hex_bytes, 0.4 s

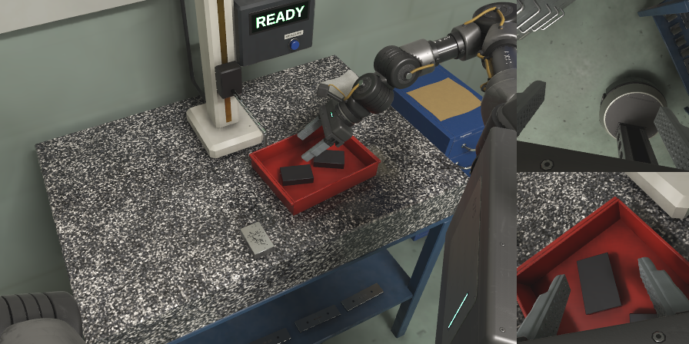R 106 839 902, -70 71 -6, -7 1 100, 70. L -249 673 170, 0 100 0, 32 0 95, 110. Camera 940, -1 72 69, 100 1 0

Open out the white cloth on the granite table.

6F5AF669F63970AAC35DC800800800800800800000
